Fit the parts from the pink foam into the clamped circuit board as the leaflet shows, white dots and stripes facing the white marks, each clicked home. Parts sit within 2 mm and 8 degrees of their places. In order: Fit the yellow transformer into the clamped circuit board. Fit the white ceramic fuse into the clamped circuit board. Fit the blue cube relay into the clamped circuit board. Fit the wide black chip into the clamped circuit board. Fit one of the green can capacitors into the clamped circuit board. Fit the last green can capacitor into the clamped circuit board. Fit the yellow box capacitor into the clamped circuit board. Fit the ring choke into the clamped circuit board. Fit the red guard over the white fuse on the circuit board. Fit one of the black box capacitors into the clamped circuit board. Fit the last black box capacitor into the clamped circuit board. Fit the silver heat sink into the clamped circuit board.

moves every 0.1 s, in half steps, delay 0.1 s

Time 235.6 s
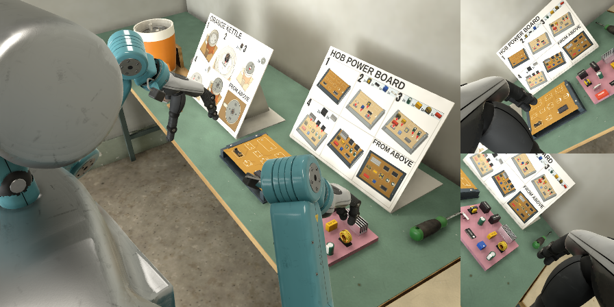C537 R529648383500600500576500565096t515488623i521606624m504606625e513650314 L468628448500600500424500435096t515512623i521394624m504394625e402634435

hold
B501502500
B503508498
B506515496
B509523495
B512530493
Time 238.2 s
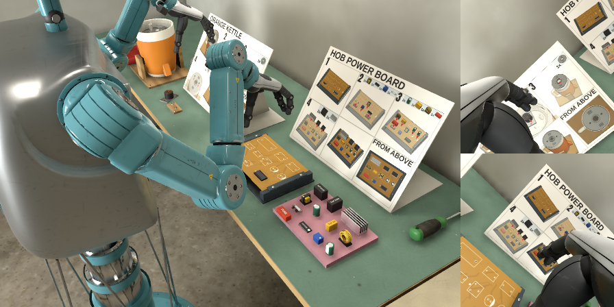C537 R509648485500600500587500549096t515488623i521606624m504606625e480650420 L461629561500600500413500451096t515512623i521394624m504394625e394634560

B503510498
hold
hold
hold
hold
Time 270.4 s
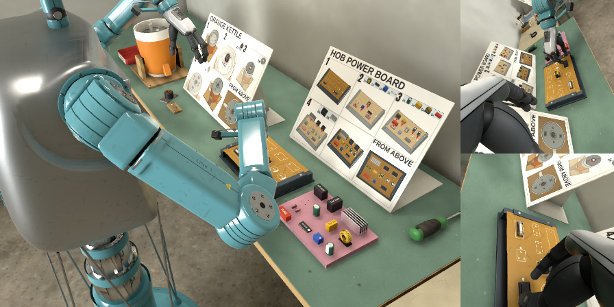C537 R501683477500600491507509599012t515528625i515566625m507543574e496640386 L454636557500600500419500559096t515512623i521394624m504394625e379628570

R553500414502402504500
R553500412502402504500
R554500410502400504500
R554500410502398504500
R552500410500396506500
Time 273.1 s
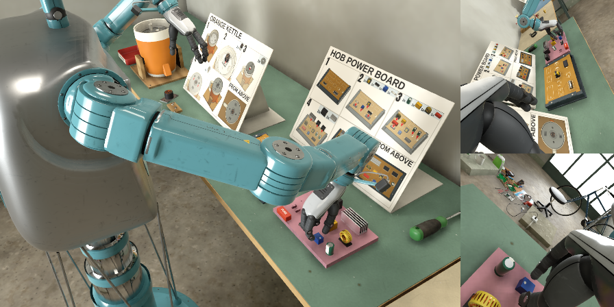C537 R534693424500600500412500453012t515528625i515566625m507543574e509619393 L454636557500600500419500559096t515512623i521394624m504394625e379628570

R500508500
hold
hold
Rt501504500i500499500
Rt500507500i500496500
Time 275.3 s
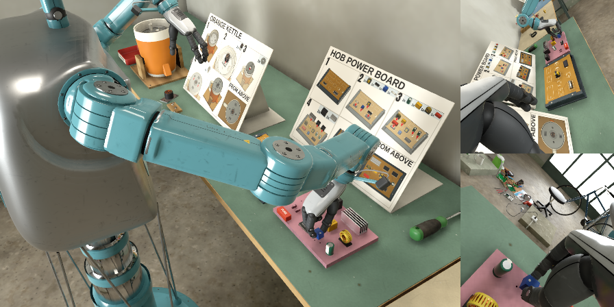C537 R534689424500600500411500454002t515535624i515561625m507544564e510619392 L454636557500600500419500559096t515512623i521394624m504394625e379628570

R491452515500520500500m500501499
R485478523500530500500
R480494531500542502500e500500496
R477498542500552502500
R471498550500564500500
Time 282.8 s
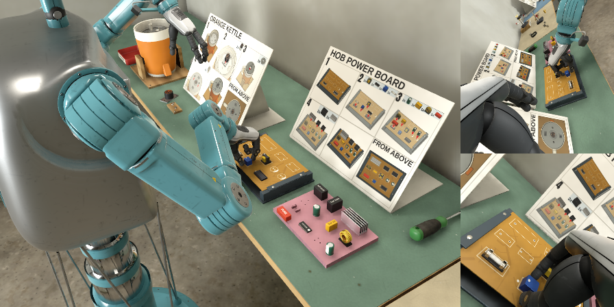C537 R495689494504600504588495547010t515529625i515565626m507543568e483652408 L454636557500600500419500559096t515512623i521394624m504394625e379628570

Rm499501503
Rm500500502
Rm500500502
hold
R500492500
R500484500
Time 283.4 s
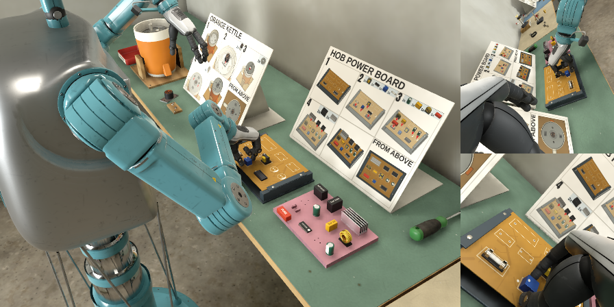C537 R495689494504600504588495547011t515529625i515565626m506543574e483652408 L454636557500600500419500559096t515512623i521394624m504394625e379628570

R500478500
R500474500
R500476500
R500480500
hold
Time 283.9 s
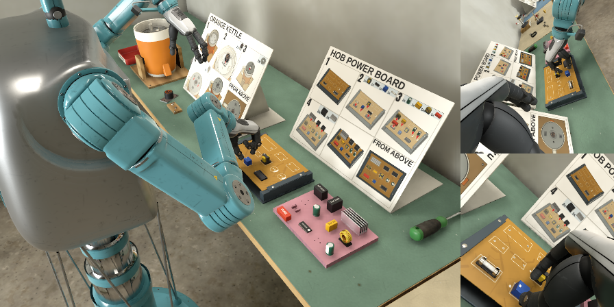C537 R495684494504600504588495547011t515529625i515565626m506543574e484651409 L454636557500600500419500559096t515512623i521394624m504394625e379628570

R500496500
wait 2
Rt501498500i500502500
Rt500490502i499512502
Rt500476502i499526502
Rt500467499i500533498
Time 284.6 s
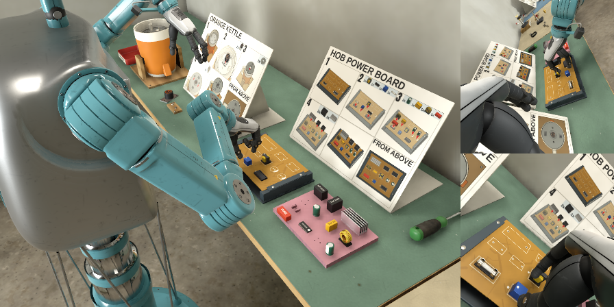C537 R495683494504600504588495547020t515523626i515573627m506543574e484651409 L454636557500600500419500559096t515512623i521394624m504394625e379628570

Rt501469497i501527496
hold
Rt500491498
hold
hold
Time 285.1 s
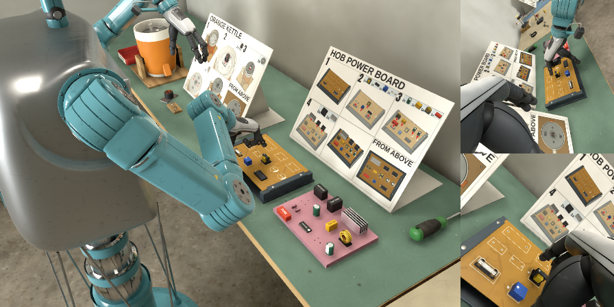C537 R495683494504600504588495547071t515488623i515605624m506543574e484651409 L454636557500600500419500559096t515512623i521394624m504394625e379628570

R502498496500494500500t500510501i500494501e512494493
R505496492500486500500t500511501i500489501e519490481
R511496483500474500500t500512501i500488501e524486462
R512500475500462500500t500509498i500488494e529480446
R518502465498448500500t500511492i500487487e539468425
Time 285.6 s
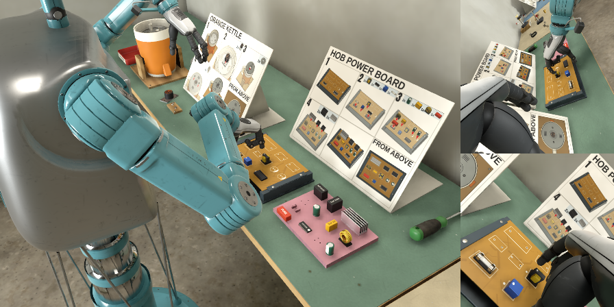C537 R497682491503600504581495559053t515500624i516593625m506543574e487649405 L454636557500600500419500559096t515512623i521394624m504394625e379628570

R523502458498436500500t500513483i500487483e545452413
R529502448498420502500t501510485i501490488
R532500442498410502500t500509490i501490495
R534498442498412502500t501511496i501490499
R535498446500418502500t501510499i501495500
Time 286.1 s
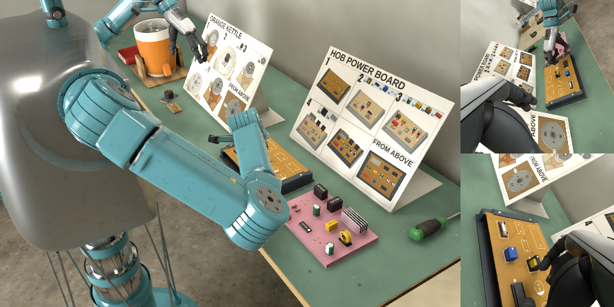C537 R503682479501600503526497597025t516518607i517573608m506543574e498635383 L454636557500600500419500559096t515512623i521394624m504394625e379628570

R533498448500424502500t500503499i500496500
R531498450500426502500i500498500
R529498452498424500500t500499500
R531500448498416500500t501503500
R534498442498406500500t501503500
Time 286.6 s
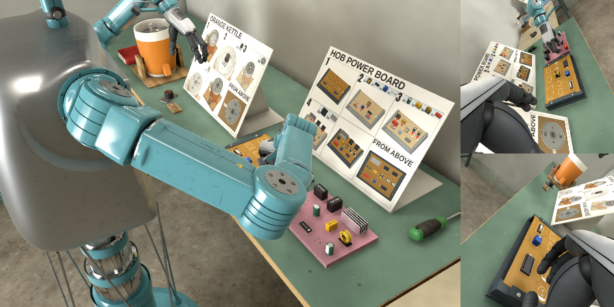C537 R511682465499600502458498591017t517523607i517567608m506543574e505621376 L454636557500600500419500559096t515512623i521394624m504394625e379628570

R534500436498398500500t500503499i501496499m500500499
R534500436498396500500t500502500i500499500m500501500e520486557
R534500436498398500500t500501500i500501500e520482559
R534498438498400498500m500500501e520476557
R532500442498406498500i500501500e515478547
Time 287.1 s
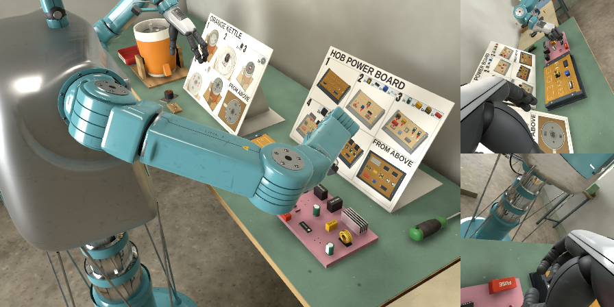C537 R520682448499600501403499523013t517527606i517566608m506544574e509619387 L454636557500600500419500559096t515512623i521394624m504394625e379628570

R529502446498416498500
R523514454496432500500
R520528465496444498500
R514542475498460498500
R509546483498472498500
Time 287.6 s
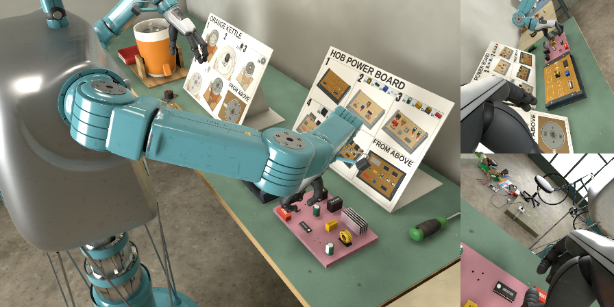C537 R527686436500600501408500460013t517527606i517567608m506543575e511616395 L454636557500600500419500559096t515512623i521394624m504394625e379628570

R505540490498486500500
R502530496500494500500
R500518498
hold
hold
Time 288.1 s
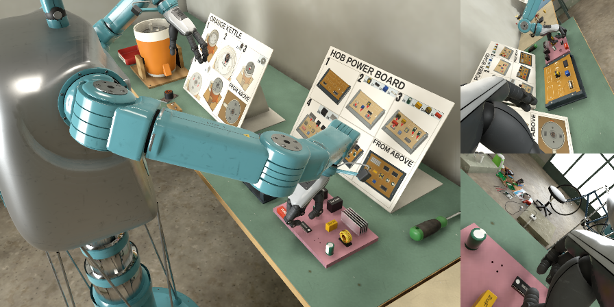C537 R527694434500600500412500452013t517527606i517567608m506543575e510620398 L454636557500600500419500559096t515512623i521394624m504394625e379628570

R502506502500502498500
R504512502
R502516500498502500500
R502518500498502500500
R500520500500502500500
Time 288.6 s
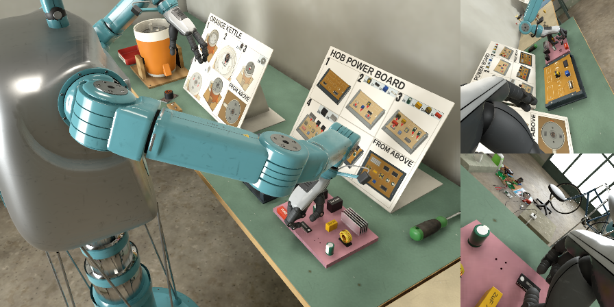C537 R528697435500600500412500453013t517527606i517567608m506543575e509621399 L454636557500600500419500559096t515512623i521394624m504394625e379628570

R500518500
R500514500
R500510500
hold
hold
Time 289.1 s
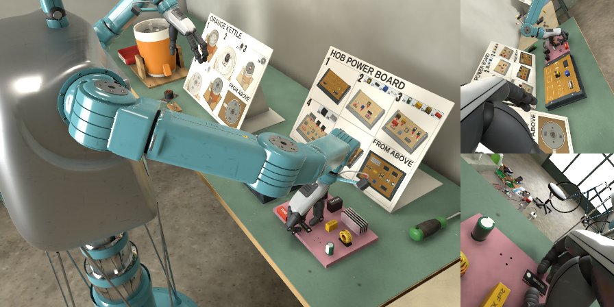C537 R528700435500600500412500453013t517527606i518567607m506543575e508623401 L454636557500600500419500559096t515512623i521394624m504394625e379628570

Rt500503500i500498501
Rt500505500i500496501
Ri500496501
Ri500496500
Ri500496500
Rt500501500i500496501
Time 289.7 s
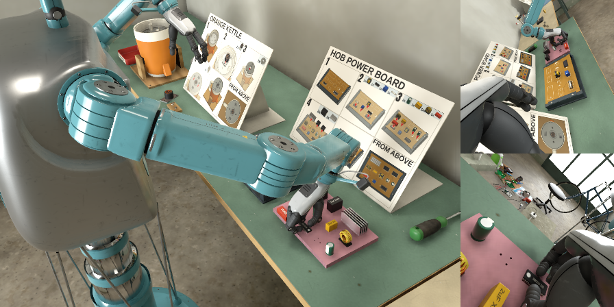C537 R528700435500600500412500453006t517532606i518562607m506543574e508623401 L454636557500600500419500559096t515512623i521394624m504394625e379628570

Rt500502500i500496501
Rt500503500i500496501
Rt500500499i500499500
R502502500t501502498i501498498m500500498
Rm500500497
R502498500t501503499i501497499m500500497
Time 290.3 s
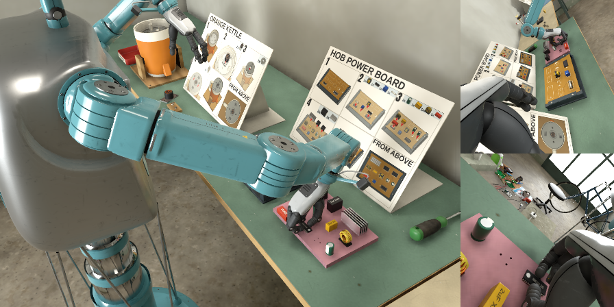C537 R528700435500600500412500453004t518533606i518560607m506543573e508623401 L454636557500600500419500559096t515512623i521394624m504394625e379628570

R500488500t500503499i500496499m500500497
R500476500i500495499m500500497
R500462500500502500500t500504498i500495498m500500497
R500450502500504500500t500505498m500500497e513472481
R498446504500508500500i501494497m500500497
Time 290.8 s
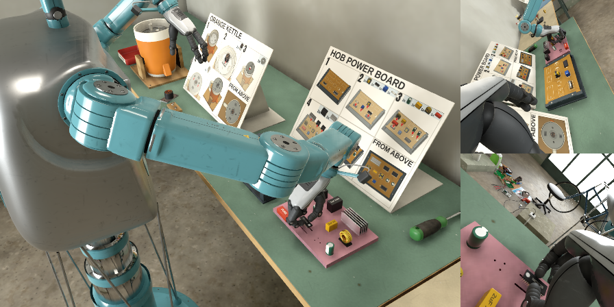C537 R528694435501600500411500454003t518533606i518560608m506543568e509621399 L454636557500600500419500559096t515512623i521394624m504394625e379628570

R496452506500514500500m500500497
R495468510500522502500
R491486515500532502500m500501497
R489496521500540500500
R486500525500548500500
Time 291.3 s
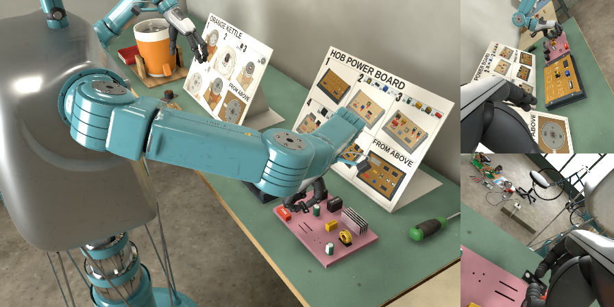C537 R527685437500600500404500473004t518533606i518560608m506544564e511616395 L454636557500600500419500559096t515512623i521394624m504394625e379628570

R484500527500556500500
R482500531500564500500
R482500535502572500500e494504462
R480502537502576502500e491502454
R478500537502578500500
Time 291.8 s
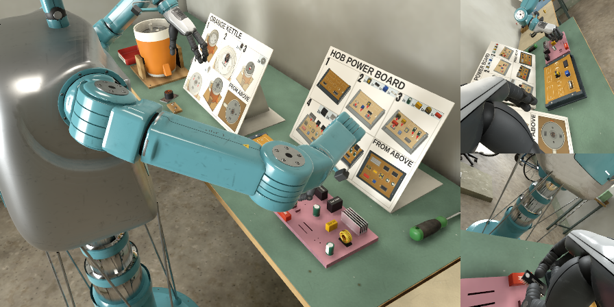C537 R522685446501600499404501529004t518533606i518560608m506544563e509618388 L454636557500600500419500559096t515512623i521394624m504394625e379628570

R476500538502578500500
R478500537502578500500
R478500537502578500500
R476500540502578500500
R476500540502578500500
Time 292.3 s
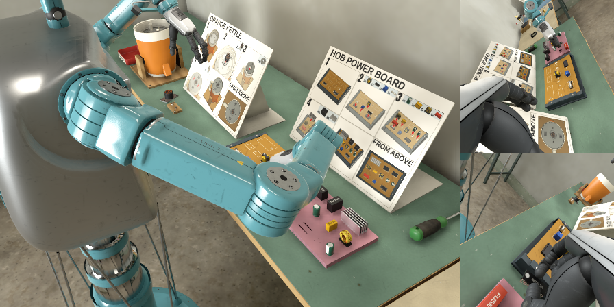C537 R517685456500600499447501585004t518533606i518559608m506544563e506619375 L454636557500600500419500559096t515512623i521394624m504394625e379628570

R476502540500578500500
R476500540502576500500e483526489
R474500540502576500500e472552498
R476500538502578498500
R480500537500580498500
